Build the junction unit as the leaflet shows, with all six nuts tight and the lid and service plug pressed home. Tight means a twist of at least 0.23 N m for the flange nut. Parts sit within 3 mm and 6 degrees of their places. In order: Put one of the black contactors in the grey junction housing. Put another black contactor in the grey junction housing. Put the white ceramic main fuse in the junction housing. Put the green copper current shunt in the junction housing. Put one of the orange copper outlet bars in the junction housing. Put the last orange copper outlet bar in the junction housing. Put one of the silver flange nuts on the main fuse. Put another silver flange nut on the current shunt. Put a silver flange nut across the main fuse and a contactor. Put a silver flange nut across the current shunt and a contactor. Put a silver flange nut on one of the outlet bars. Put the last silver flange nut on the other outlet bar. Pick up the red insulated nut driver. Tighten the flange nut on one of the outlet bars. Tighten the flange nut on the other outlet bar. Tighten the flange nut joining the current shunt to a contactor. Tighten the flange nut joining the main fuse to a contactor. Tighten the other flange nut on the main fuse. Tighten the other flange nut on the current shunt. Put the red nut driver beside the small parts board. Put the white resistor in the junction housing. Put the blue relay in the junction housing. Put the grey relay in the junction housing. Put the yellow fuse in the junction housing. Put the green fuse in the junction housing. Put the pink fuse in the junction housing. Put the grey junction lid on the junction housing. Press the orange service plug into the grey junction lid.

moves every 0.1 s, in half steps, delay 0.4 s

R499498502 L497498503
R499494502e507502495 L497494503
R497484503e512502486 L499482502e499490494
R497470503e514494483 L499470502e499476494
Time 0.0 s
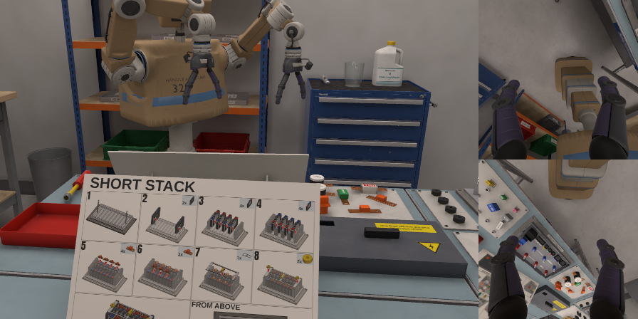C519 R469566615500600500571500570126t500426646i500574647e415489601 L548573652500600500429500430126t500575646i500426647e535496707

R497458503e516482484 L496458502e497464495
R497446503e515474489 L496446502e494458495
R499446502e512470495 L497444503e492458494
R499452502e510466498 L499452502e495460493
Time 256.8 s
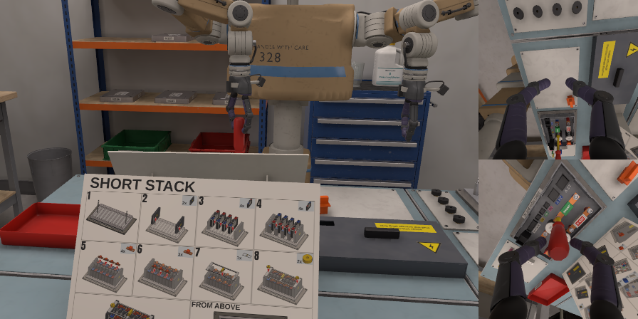C519 R499577559500600499565499424038t500472646i500527647e451486574 L614576538500600500486500401024t500520646i500480646e655489567

R499498502500388500500e512484505
R499496502500388500500
R497496503500386500500
R497498503500388500500
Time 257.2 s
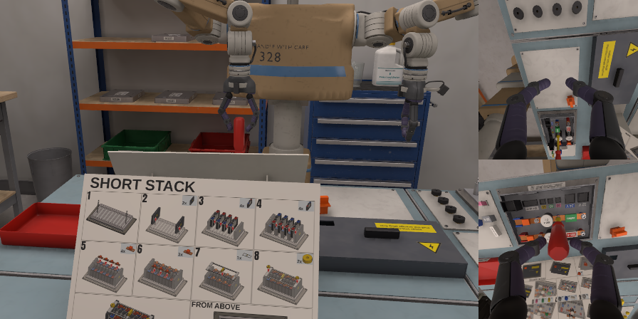C519 R499577559500600500600500496038t500472646i500527647e453484575 L614576538500600500486500401024t500520646i500480646e655489567

R497498503500388500500e507486504
R497498503500390500500
R497498503498388499500
R497498503498388499500e510486506
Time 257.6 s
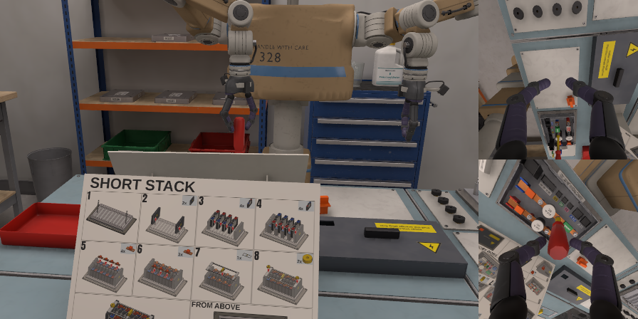C519 R499577559500600500568500573038t500472646i500527647e454480576 L614576538500600500486500401024t500520646i500480646e655489567

R497496503500386500500
R499496502500388500500
R499498502500388500500
R497498503500386500500
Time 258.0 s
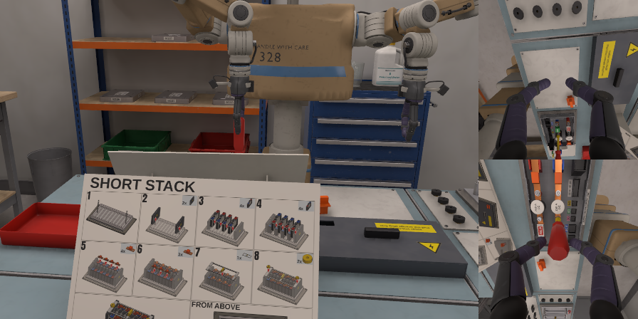C519 R499577559500600500492500600038t500472646i500527647e456477577 L614576538500600500486500401024t500520646i500480646e655489567

R499498504501388498500e510486506
R497498503498386499500
R499496502498386499500
R499496502500386500500
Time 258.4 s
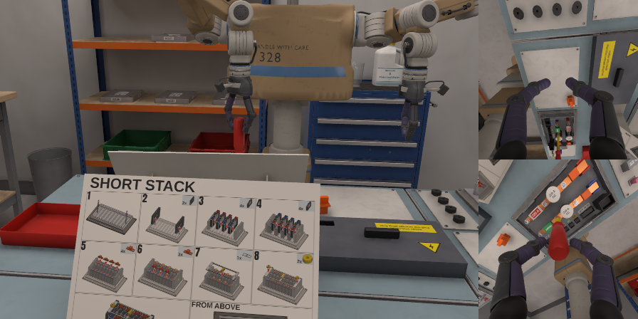C519 R499577559499600500421499561038t500472646i500527647e458475578 L614576538500600500486500401024t500520646i500480646e655489567

R497498503500388500500
R497498503500386500500e500502497
R497498503501390498500
R497498503501388498500
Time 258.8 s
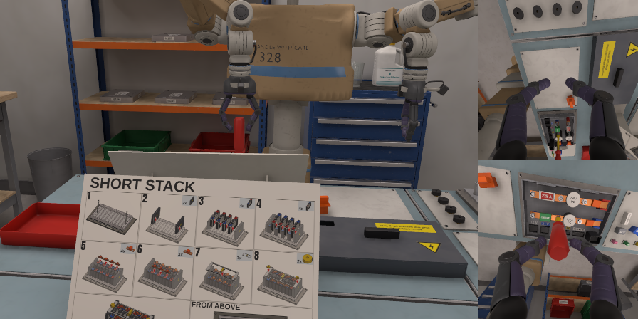C519 R499576559500600500402500481038t500472646i500527647e460471580 L614576538500600500486500401024t500520646i500480646e655489567

R497498503500396500500
R497498503500434500500
hold
R499498502500496500500
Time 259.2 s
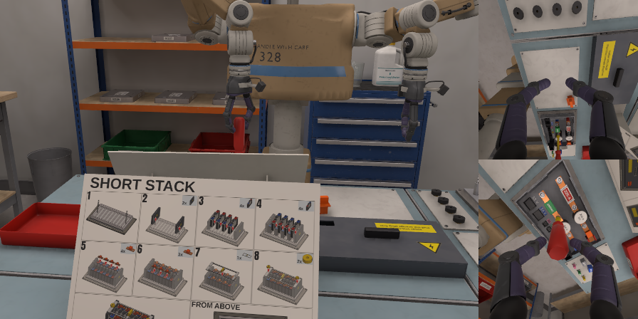C519 R499577559500600500449500414038t500472646i500527647e461471580 L614576538500600500486500401024t500520646i500480646e655489567

hold
hold
R499498504t500505500i500495500
R499496504498502499500
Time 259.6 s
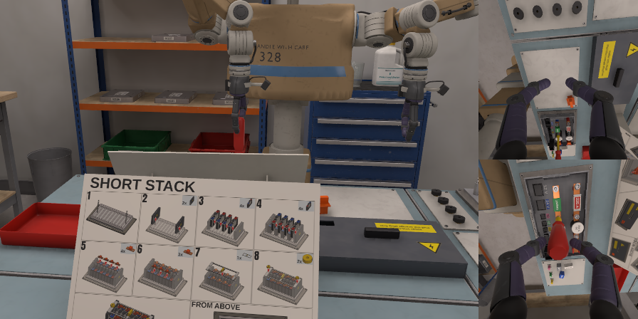C519 R499577559500600500477500403038t500472646i500527647e462470580 L614576538500600500486500401024t500520646i500480646e655489567

R499496504498512499500t500505500i500495500
R497498503500528500500t500503499i500496499e501502498
R497500503500564500500t500513496i500482494
R499498502500596500500t500520492i500471488
R499498504500610500500t500522491i500469486
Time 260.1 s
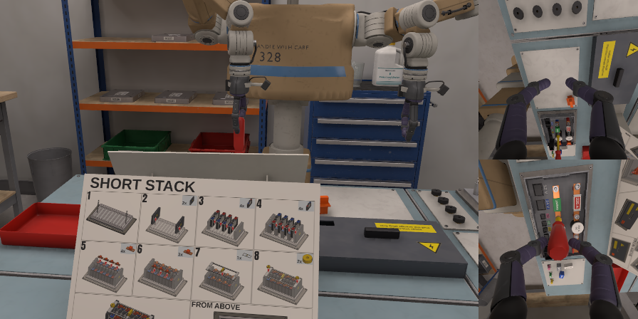C519 R499576559500600500475500403030t500476646i500523647e461470580 L614576538500600500486500401024t500520646i500480646e655489567

R499498504500612500500t500520492i500471487e492512494
R497498503500612500500t500518493i500475489
R499498502499612502500t500516494i500477491
R499498502499614502500t500515495i500479492
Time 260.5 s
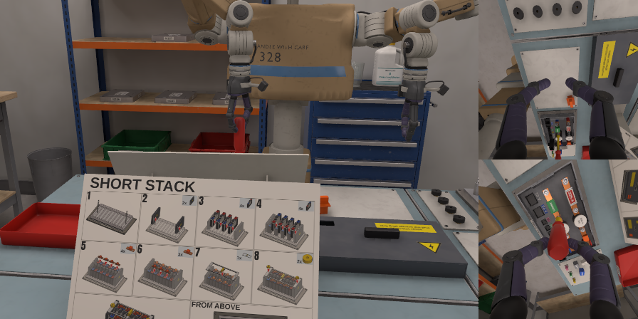C519 R499577559500600500429500430024t500479645i500520646e459472579 L614576538500600500486500401024t500520646i500480646e655489567

R499498502500614500500t500514495i500480492e494512495
R497498503500616500500
R499498504499614502500t500513495i500482493
R499498504499614502500t500512496
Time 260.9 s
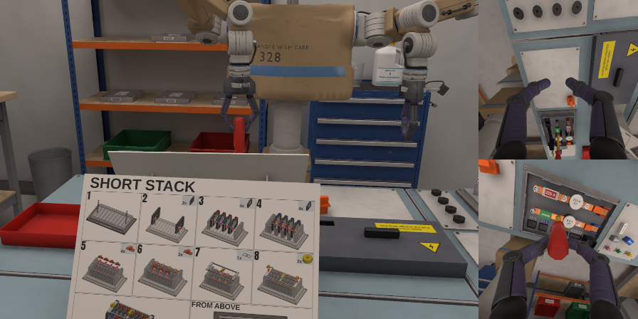C519 R499577559500600500400500506024t500479645i500520646e458475578 L614576538500600500486500401024t500520646i500480646e655489567

R497498503500614500500i500483494
R497498503500614500500e494512495
R497498503500614500500
R499498504500614500500
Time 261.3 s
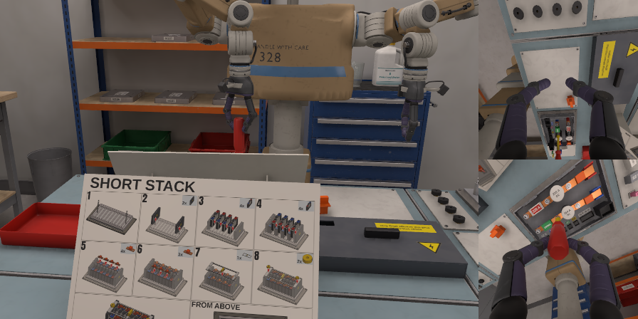C519 R499577559499600500439500579024t500479646i500520646e456478577 L614576538500600500486500401024t500520646i500480646e655489567

R499498504500614500500t500511496i500484494
R497498503500614500500e498512496
R499498502500616500500
R500498503500614500500
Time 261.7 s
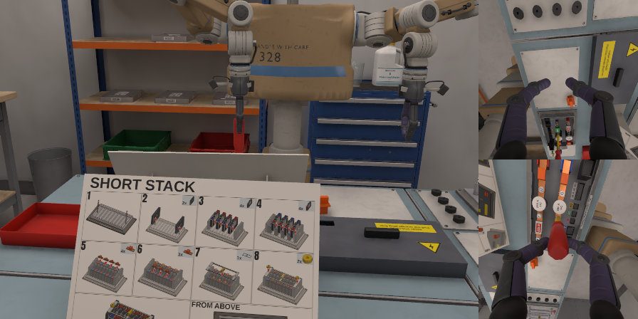C519 R499577559500600500519500598024t500479646i500520646e454481576 L614576538500600500486500401024t500520646i500480646e655489567

R497498503500614500500
R497498503500612500500e498514496
R499498504500612500500
R499498504500614500500e501504498
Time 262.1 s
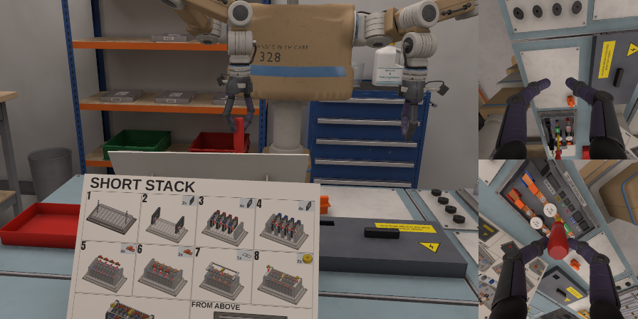C519 R499577559500600500587500550024t500479646i500520646e453484575 L614576538500600500486500401024t500520646i500480646e655489567

R497498503500616500500e504494501
R497498503500614500500
R497498503500606500500
R497498503500566500500
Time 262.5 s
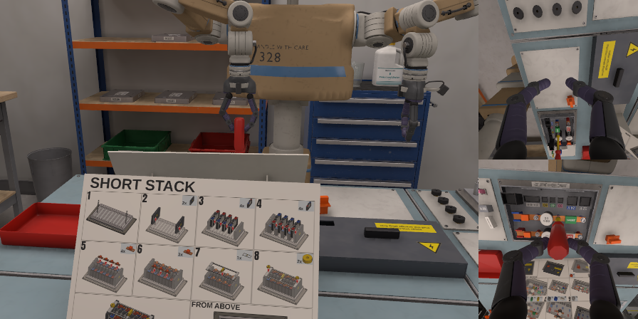C519 R499577559500600500595500469024t500479646i500520646e452486574 L614576538500600500486500401024t500520646i500480646e655489567

R499498502500526500500
hold
R499498504
hold
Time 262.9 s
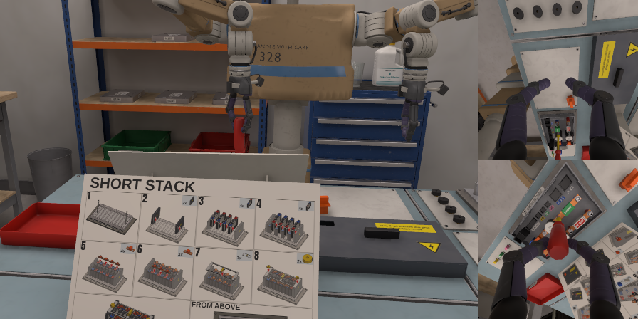C519 R499577559500600500545500411024t500479646i500520646e452487574 L614576538500600500486500401024t500520646i500480646e655489567

Rt500508497i500488496
Rt500503499i500496499
Rt500499500i500501500
Rt500497500i500503500
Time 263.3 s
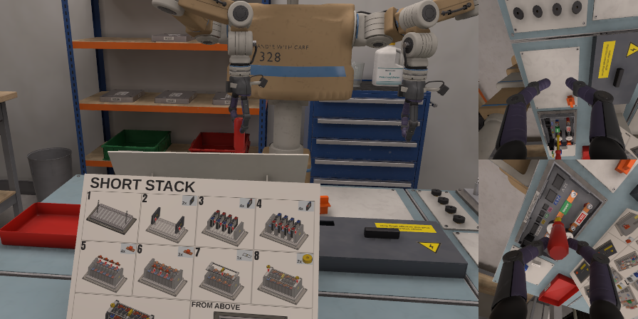C519 R499577559500600500541500409024t500479646i500520646e452487574 L614576538500600500486500401024t500520646i500480646e655489567

Rt500495500i500505500
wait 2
Ri500502500
R497498503500498500500t500499500
R497498503500484500500
R499498502500466500500e503492503
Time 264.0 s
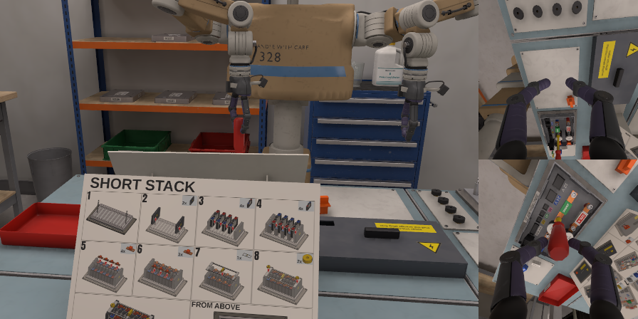C519 R499577559500600500541500409035t500474646i500525646e452487574 L614576538500600500486500401024t500520646i500480646e655489567

R499498502498432499500
R499498504498404499500
R497498503500390500500e506486502
R497498503500388500500
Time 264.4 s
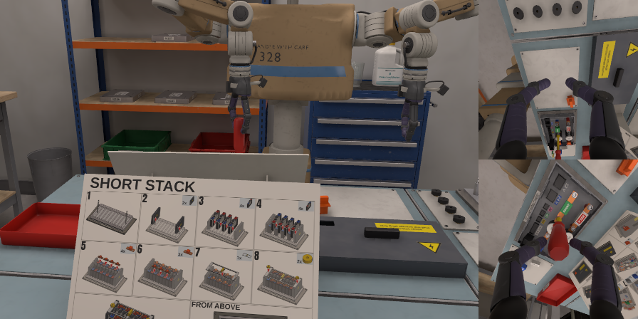C519 R499577559500600500549500413037t500473646i500526646e452486574 L614576538500600500486500401024t500520646i500480646e655489567

R497498503500386500500
R497496503500386500500e507488504
R497496503500388500500
R500498503500388500500e507486504
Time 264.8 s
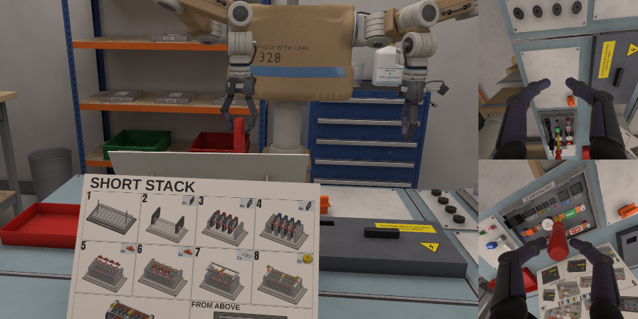C519 R499577559500600500593500464037t500473646i500527646e453483575 L614576538500600500486500401024t500520646i500480646e655489567

R497498503500388500500
R497498503500390500500
R497498503500390500500e512486505
R499496502500390500500
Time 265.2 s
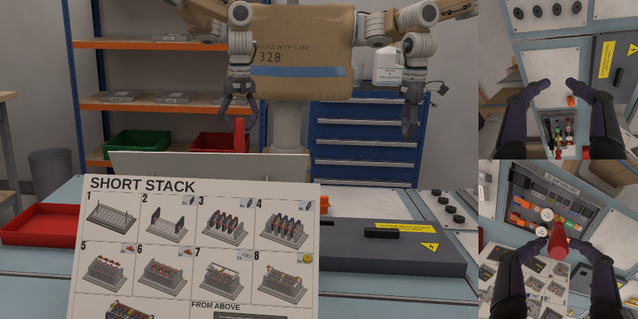C519 R499577559500600500588500547037t500473646i500527646e454481576 L614576538500600500486500401024t500520646i500480646e655489567

R500498503500388500500
R497498503500388500500
R497498503501386498500e508484506
R497496503501388498500
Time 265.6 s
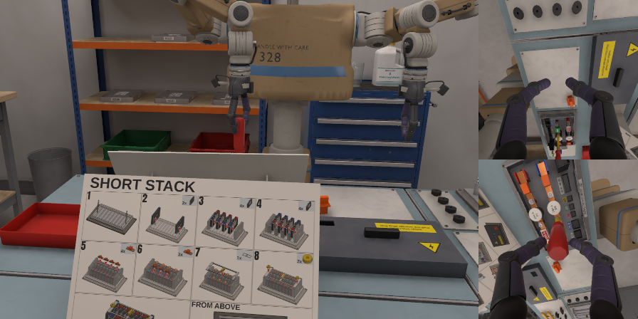C519 R499577559499600500524500597037t500473646i500527646e456477577 L614576538500600500486500401024t500520646i500480646e655489567

R497496503498388499500
R497498503498388499500
R499498502500388500500e515488504
R499498502500388500500
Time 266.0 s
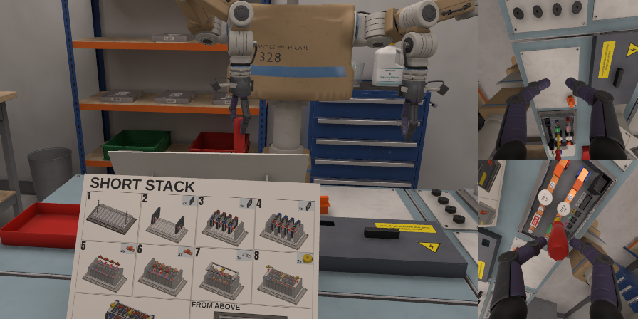C519 R499577559500600501452499588037t500473646i500527646e458475578 L614576538500600500486500401024t500520646i500480646e655489567

R499498502498388499500
R497498503500388500500e498502499
R497498503500386500500
R497498503501388498500
